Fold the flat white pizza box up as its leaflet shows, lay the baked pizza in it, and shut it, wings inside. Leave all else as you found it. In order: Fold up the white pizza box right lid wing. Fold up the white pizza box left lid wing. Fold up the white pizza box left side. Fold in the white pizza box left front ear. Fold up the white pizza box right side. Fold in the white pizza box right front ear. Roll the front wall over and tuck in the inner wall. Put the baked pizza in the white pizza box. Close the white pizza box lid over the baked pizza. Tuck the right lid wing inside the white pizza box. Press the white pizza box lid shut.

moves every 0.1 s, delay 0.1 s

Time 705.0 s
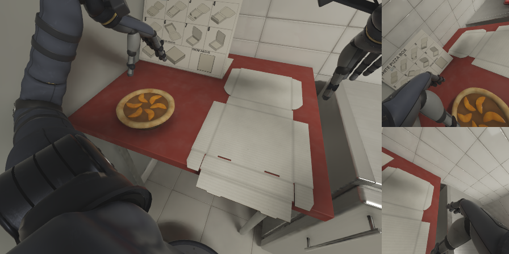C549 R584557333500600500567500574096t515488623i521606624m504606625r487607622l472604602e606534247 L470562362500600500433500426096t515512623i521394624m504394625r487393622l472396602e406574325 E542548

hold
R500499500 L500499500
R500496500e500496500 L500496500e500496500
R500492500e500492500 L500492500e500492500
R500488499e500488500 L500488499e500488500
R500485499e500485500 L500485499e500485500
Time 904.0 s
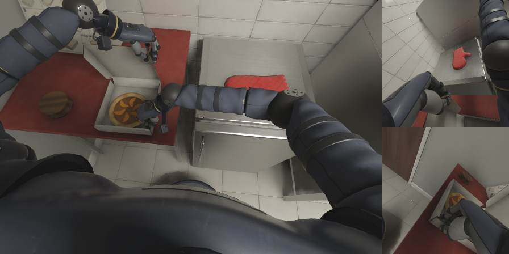C566 R461656320500600500400499508000t516540624i522552625m503552625r488552621l472551610e559588298 L468609359513599502411513456000t515460623i520448626m503448625r488448621l473451610e383572294 E511566

L503499502500481495500
L503499502500481495500
L503499502499481496500
L502498502499481496500
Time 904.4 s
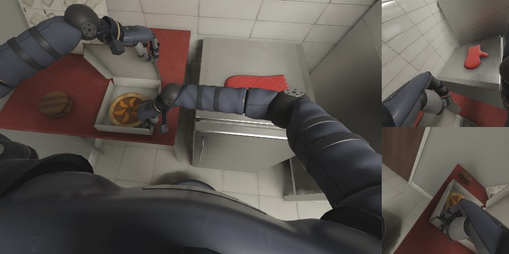C566 R461656320500600500400500508000t516540624i522552625m503552625r488552621l472551610e559588298 L469609360519598506428518433000t514460623i520449625m503448625r487447621l473451610e381572291 E511566

L502498502500481495500
Rm502489494r500497499l502497499 L502499503500481495500
L502499503499481495500
L501499503499481495500
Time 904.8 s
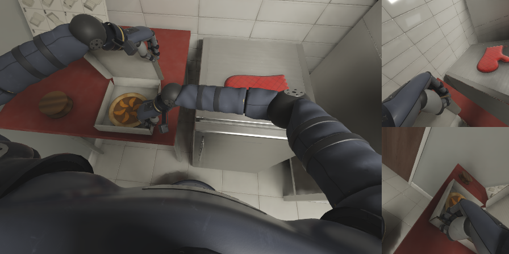C566 R461656320500600500400500508000t516540624i522552625m504552625r488552621l473551610e559588298 L470608362523596512453522415000t514460623i520449625m503448625r487447621l473451610e382576289 E511566

Rm500490495 L501499503500481496500
L501499503500481496500t504472487l500502499
L501498503499481495500
L501498502499484496500
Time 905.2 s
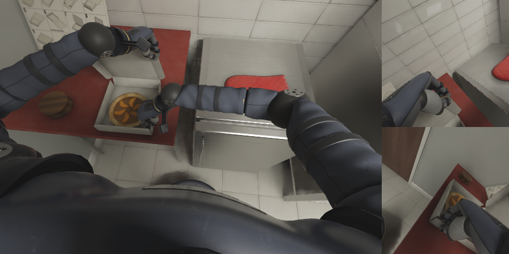C566 R461656320500600500400499508000t516540624i522552625m503552625r487552621l473551610e559588298 L471608363525595519479524405000t514461624i520449625m503448625r487448621l472450610e385582290 E511566

L500499501500491498500
hold
L500500500500499500500
hold
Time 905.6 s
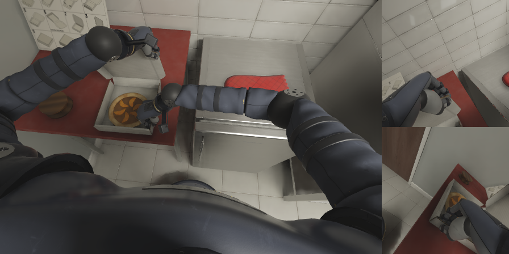C566 R461656320500600500400499508000t516540624i522552625m503552625r487552621l473551610e559588298 L471607364526594521491524403000t515461624i520449625m504449624r488449621l472450610e387584290 E511566

hold
L500499499
hold
L500499498500505501500
Rm502489494r501496498l502496498 L499500497500513503500t503471486i499519490m501506497l502503499
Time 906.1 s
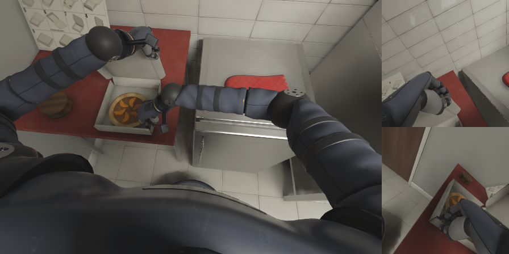C566 R461656320500600500400500508000t516540624i522552625m503552625r487552621l473551610e559588298 L471607364526594520488524404000t515461624i520449625m504449624r488449621l472451610e386583290 E511566

L499501497500517504500
L499500497500518504500
L498500497500518504500
Ri497485493m500490495r500497499l502497499 L498500497501518505500l500500499e492483500
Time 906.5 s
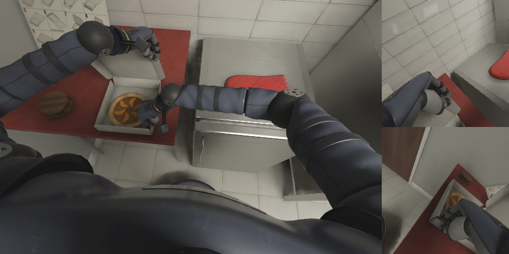C566 R461656320500600500400500508000t516540624i522552624m505552625r488552621l473551609e559588298 L471608362524596514462523410000t515461624i521449625m504449625r488448621l473453609e383577289 E511566

L498500497501518505500
L498500497500518504500
Ri499486493m502489494r501496498 L498500497500518504500
L497500497500518504500
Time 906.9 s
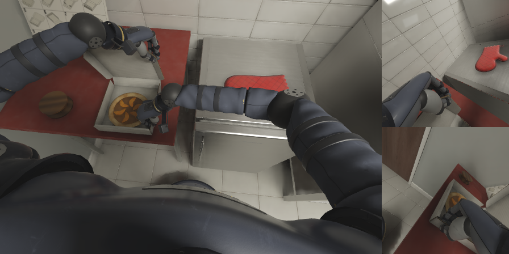C566 R461656320500600500400500508000t515540624i520552625m503552625r487552621l472551610e559588298 L470608361521597509441520422000t515461624i521449625m504448625r488448621l473452608e381573290 E511566

L497500497500518504500
Rm500491495 L497500498500518505500
L497500498500518505500
L496500498500518504500
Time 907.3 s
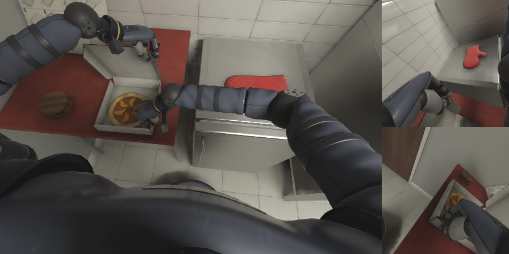C566 R461656320500600500400499508000t516540624i520552624m506552625r488552621l473551610e559588298 L469609360516599504419515443000t515461624i521449625m504448625r488448621l473452608e382571292 E511566

L496500498501518504500
L497500498501519504500
L497500498500519505500
L497499499500518505500
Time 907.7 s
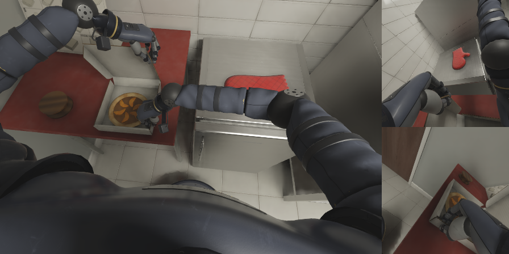C566 R461656320500600500400500508000t516540624i520552624m506552625r488552621l473551610e559588298 L467609359512599502407511464000t515461624i521449625m504448625r488448621l473452608e384571294 E511566

L497499499500518505500
L496499499500518504500
L496500499500518504500
L496500500501518505500
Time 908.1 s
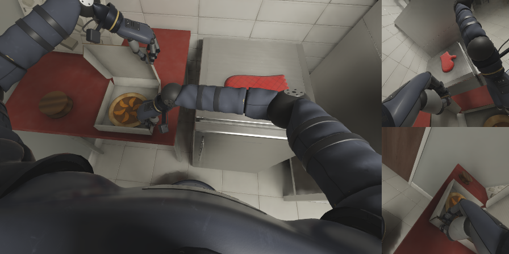C566 R461656320500600500400500508000t516540624i520552624m506552625r488552621l473551610e559588298 L465609358505600500400504493000t515460624i521448625m504448625r488448621l473452608e389572300 E511566

L496500500501518505500
L496499500500517505500
L498500500500512503500
L499499500
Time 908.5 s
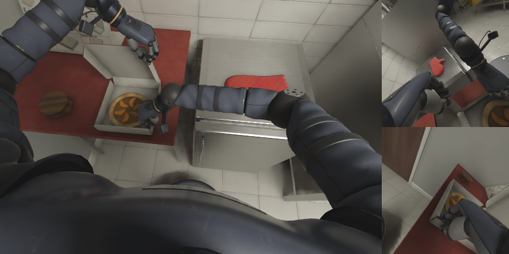C566 R461656320500600500400500508000t516540624i520552624m506552625r488552621l473551610e559588298 L464609358499600500401498516000t515460624i521448625m504448625r488449621l473452608e393572305 E511566

hold
hold
Rt503526488i499489495m499492496r500497499l501497499
Rt501511496i500495498m499497498r500499500l501499499 L500500500
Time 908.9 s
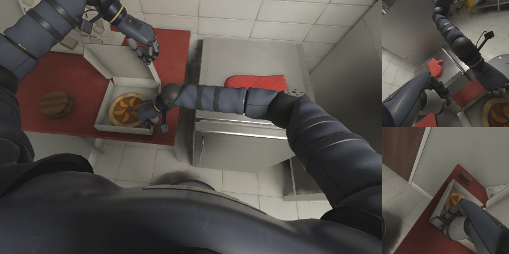C566 R461656320500600500400500508000t516540624i520552624m505552625r488552621l473551610e559588298 L464609358498600500401498517000t515460624i521448625m504448625r488449621l473452608e393572305 E511566

Rt500499500i500501500m501500500r500501500l500501500
Rt500498500i501502500m501502500r500502500l500502500
Rt500497500i500503500m501503500r500503500l500502500
Rt500497500i500504500m500504500r500504500l500502500
